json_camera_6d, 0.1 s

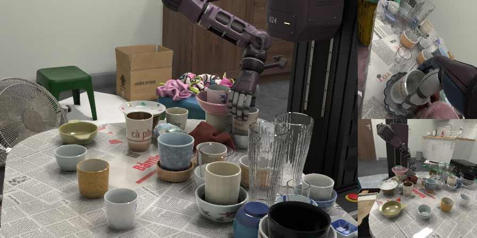R 187 -15 1451, -3 94 34, -41 30 -86, 64, tips 12 -7 104, 17 68 105, 3 70 106, -11 67 102, -23 65 92. Camera 569, 3 -94 -34
{"arm": {"position": [0.187, -0.015, 1.451], "rotation": [0.913, 0.165, -0.374, -0.407, 0.297, -0.864], "gripper": 0.064, "thumb": [0.012, -0.007, 0.104], "index": [0.017, 0.068, 0.105], "middle": [0.003, 0.070, 0.106], "ring": [-0.011, 0.067, 0.102], "little": [-0.023, 0.065, 0.092]}}

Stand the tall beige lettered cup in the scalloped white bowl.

{"arm": {"position": [0.187, -0.015, 1.451], "rotation": [0.913, 0.165, -0.374, -0.408, 0.297, -0.863], "gripper": 0.048, "thumb": [0.011, 0.012, 0.108], "index": [0.017, 0.057, 0.104], "middle": [0.003, 0.062, 0.104], "ring": [-0.010, 0.063, 0.102], "little": [-0.023, 0.065, 0.092]}}
